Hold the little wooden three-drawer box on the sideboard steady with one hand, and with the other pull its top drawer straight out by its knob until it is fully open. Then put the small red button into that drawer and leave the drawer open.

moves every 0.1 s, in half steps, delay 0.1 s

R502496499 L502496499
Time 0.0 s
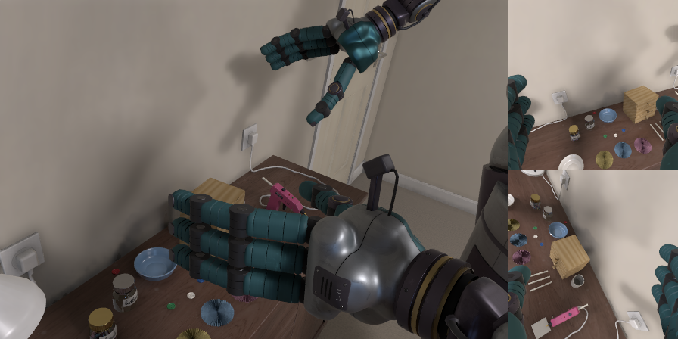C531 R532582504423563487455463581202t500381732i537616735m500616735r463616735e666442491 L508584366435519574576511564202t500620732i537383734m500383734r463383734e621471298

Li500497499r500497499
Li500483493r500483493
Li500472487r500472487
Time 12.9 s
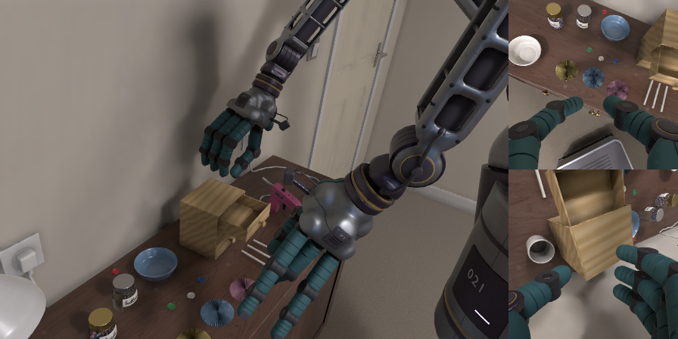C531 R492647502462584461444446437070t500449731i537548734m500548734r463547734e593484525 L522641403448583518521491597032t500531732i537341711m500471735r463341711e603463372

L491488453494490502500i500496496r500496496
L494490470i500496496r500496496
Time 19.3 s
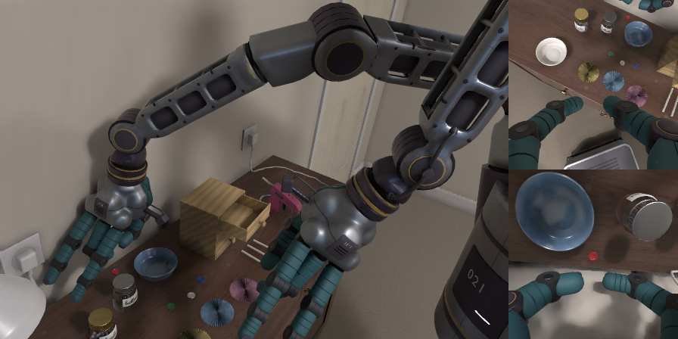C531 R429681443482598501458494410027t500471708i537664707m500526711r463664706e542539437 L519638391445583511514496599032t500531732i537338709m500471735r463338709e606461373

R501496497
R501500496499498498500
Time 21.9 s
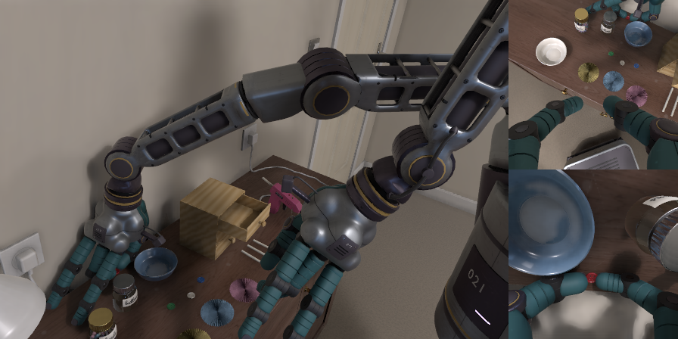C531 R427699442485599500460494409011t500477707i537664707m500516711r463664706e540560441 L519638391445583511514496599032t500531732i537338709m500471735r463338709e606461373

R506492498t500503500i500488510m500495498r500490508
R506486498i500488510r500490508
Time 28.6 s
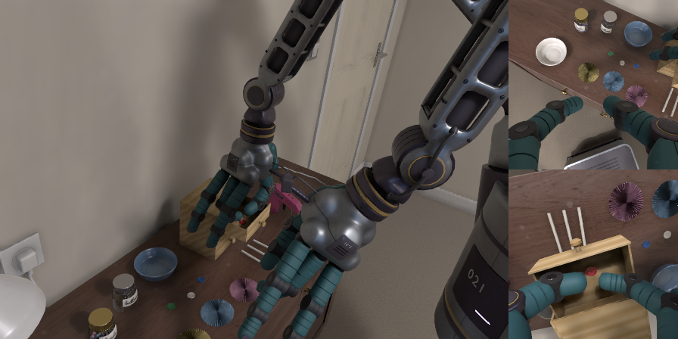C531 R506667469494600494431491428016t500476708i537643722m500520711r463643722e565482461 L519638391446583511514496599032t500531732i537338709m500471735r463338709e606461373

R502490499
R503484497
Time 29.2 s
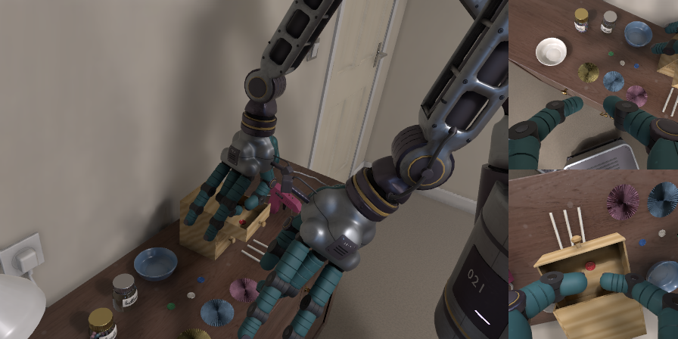C531 R506661469493600494431491428017t500476708i537654715m500522711r463655714e567479460 L519638391446583511514496599032t500531732i537338709m500471735r463338709e606461373

R508428499501500502500t500486501i500508494m500513500r500507494
R510420499501502504500 L503496497
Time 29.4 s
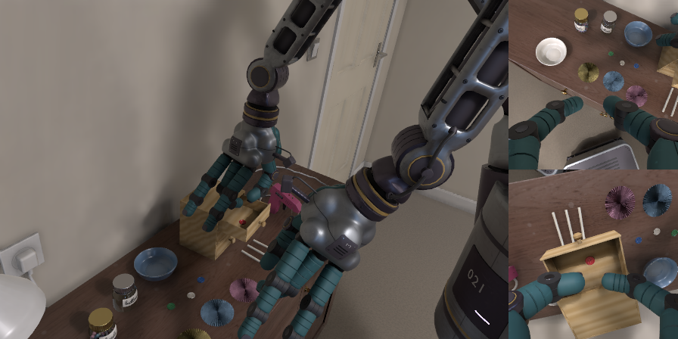C531 R507652470492599493432490428033t500469708i537662708m500529711r463662709e574472459 L519638391446583511514496599032t500531732i537338709m500471735r463338709e606461373

R513414500504502505500t500493500
R515412499504500505500t500497500
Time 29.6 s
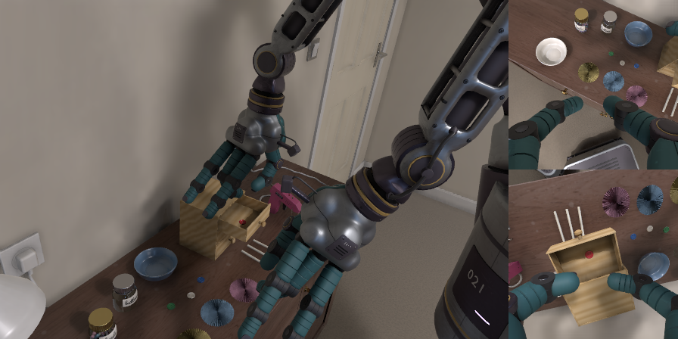C531 R507645470490599494431488429042t500464708i537664707m500534711r463664707e577469459 L519638391446583511514496599032t500531732i537338709m500471735r463338709e606461373

R513414500502500506500t500499500i500500499
R511424501501500504500
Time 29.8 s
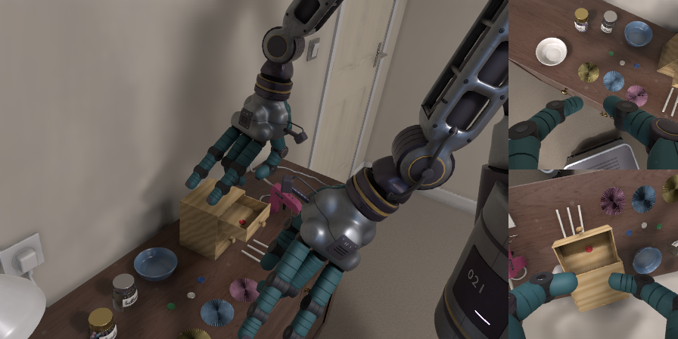C531 R509634470486599494432486428045t500462708i537662708m500535711r463664707e589459460 L519638391446583511514496599032t500531732i537338709m500471735r463338709e606461373

R511440501503500503500i500503497e539472483
R508458499
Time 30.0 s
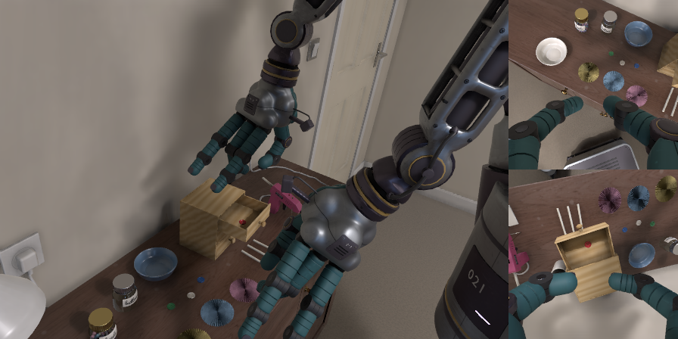C531 R510627470484599495432485428045t500462708i537658712m500535711r463664707e594455460 L519638391446583511514496599032t500531732i537338709m500471735r463338709e606461373

R506474498i500506494
R502486499i500506495
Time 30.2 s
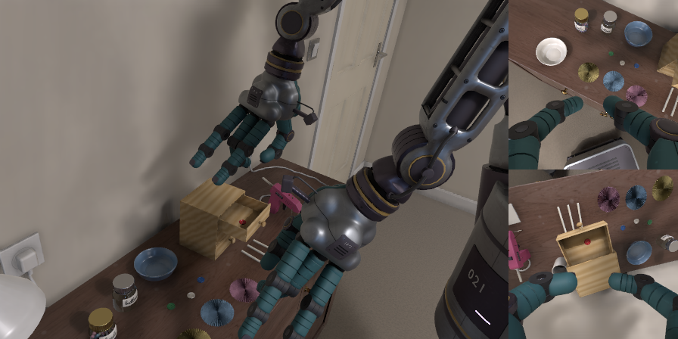C531 R510625470483598495432485428045t500462708i537661710m500535711r463664707e596454459 L519638391446583511514496599032t500531732i537338709m500471735r463338709e606461373

R502494499502500499500
hold
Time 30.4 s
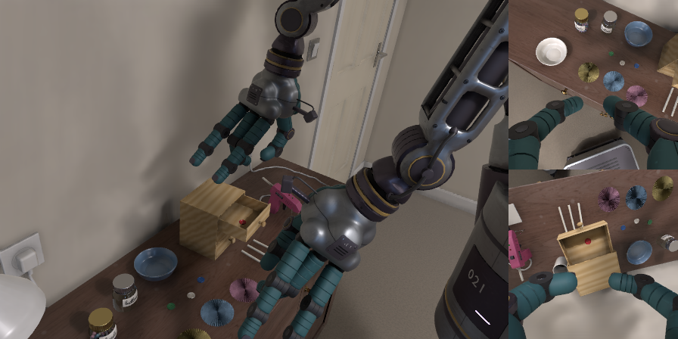C531 R510624470484599495432486428045t500462708i537661709m500535711r463664707e597454459 L519638391446583511514496599032t500531732i537338709m500471735r463338709e606461373

Ri500502498
hold
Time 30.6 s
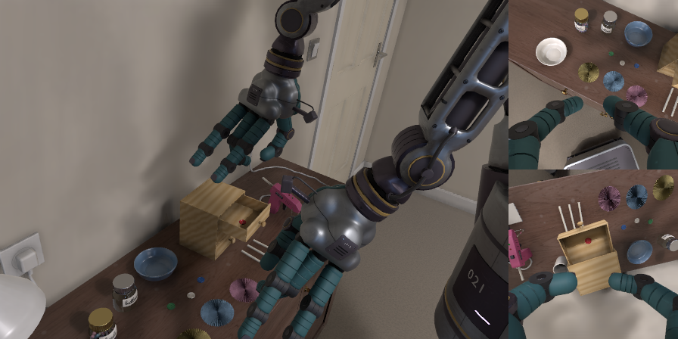C531 R510624470484599496432486428045t500462708i537664707m500535711r463664707e597454458 L519638391446583511514496599032t500531732i537338709m500471735r463338709e606461373

hold
hold
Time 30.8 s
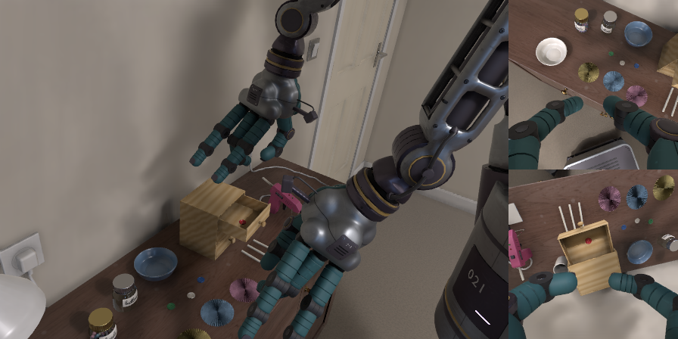C531 R510624470484599496432486428045t500462708i537662709m500535711r463664707e597454458 L519638391445583511514496599032t500531732i537338709m500471735r463338709e606461373

Ri500503497
hold
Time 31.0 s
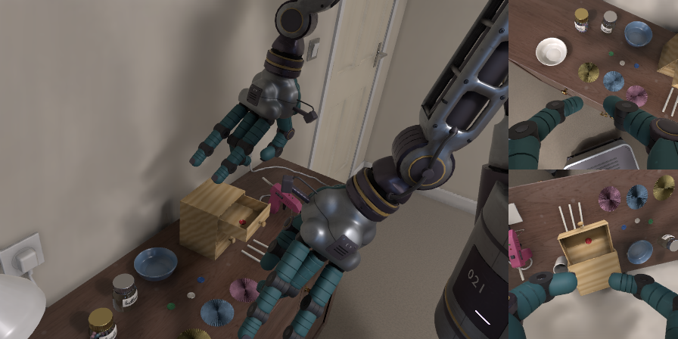C531 R510624470484599496432486428045t500462708i537662709m500535711r463664707e597454458 L519638391446583511514496599032t500531732i537338709m500471735r463338709e606461373

hold
Ri500504496
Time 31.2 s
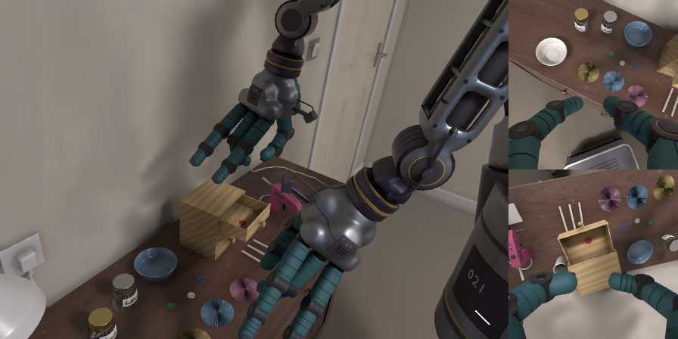C531 R510624470484599496432486428045t500462708i537661709m500535711r463664707e597454458 L519638391446583511514496599032t500531732i537338709m500471735r463338709e606461373

hold
hold
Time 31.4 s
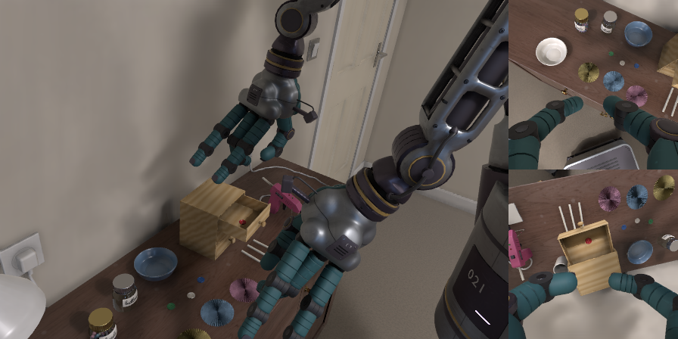C531 R510624470484599496432486428045t500462708i537661709m500535711r463664707e597454458 L519638391446583511514496599032t500531732i537338709m500471735r463338709e606461373

done
